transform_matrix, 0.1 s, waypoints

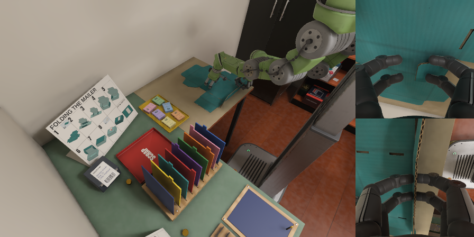R 391 -155 819, 18 1 -98, -98 2 -18, 0, tips 18 -7 130, 18 7 131, -18 5 131, -18 -9 131. L 581 -66 803, 23 -15 -96, -1 99 -16, 41, tips 19 30 131, 18 -28 130, -18 -28 130, -18 28 130. Base. Camera 62 930 1680, 42 -50 -76, -76 -64 0
right matrix: -0.017 -0.984 0.175 0.391 -1.000 0.019 0.010 -0.155 -0.013 -0.175 -0.984 0.819; gripper: 0.000; thumb: 0.018 -0.007 0.130; index: 0.018 0.007 0.131; middle: -0.018 0.005 0.131; ring: -0.018 -0.009 0.131
left matrix: -0.973 -0.015 0.232 0.581 -0.051 0.988 -0.149 -0.066 -0.227 -0.157 -0.961 0.803; gripper: 0.041; thumb: 0.019 0.030 0.131; index: 0.018 -0.028 0.130; middle: -0.018 -0.028 0.130; ring: -0.018 0.028 0.130
base: 0.000 0.000 0.000

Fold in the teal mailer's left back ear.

right matrix: -0.002 -0.986 0.169 0.390 -1.000 0.003 0.011 -0.154 -0.011 -0.169 -0.986 0.819; thumb: 0.018 0.006 0.119; index: 0.018 -0.017 0.112; middle: -0.018 -0.016 0.112; ring: -0.018 0.017 0.110
left matrix: -0.973 -0.013 0.229 0.581 -0.045 0.989 -0.137 -0.060 -0.225 -0.144 -0.964 0.820; gripper: 0.042; thumb: 0.019 0.029 0.130; middle: -0.018 -0.029 0.130; ring: -0.018 0.029 0.130
